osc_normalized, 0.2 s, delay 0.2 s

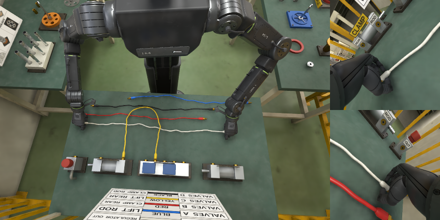R 258 -464 1, -2 -10 -99, 99 -12 -1, 11, tips 14 23 90, 14 56 92, 5 37 62, -9 34 55, -18 33 50. L 354 332 0, 1 10 -99, -99 11 0, 11, tips 15 -23 91, 14 -56 92, 5 -37 62, -9 -34 55, -18 -33 49. Base. Camera 546 -10 950, -34 1 -94, 5 100 -1

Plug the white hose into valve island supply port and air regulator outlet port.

[0.000, 0.000, 0.000, 0.000, 0.000, 0.000, 0.83, 0.001, 0.021, 0.000, 0.005, -0.023, 0.000, 0.000, 0.000, 0.000, 0.000, 0.000, 0.000, 0.000, 0.000, 0.000, 0.000, 0.000, 0.000, 0.000, 0.000, 0.000, 0.84, 0.001, -0.026, 0.000, 0.000, 0.023, -0.003, 0.000, 0.000, 0.000, 0.000, 0.000, 0.000, 0.000, 0.002, 0.007, 0.000, 0.000, 0.000]
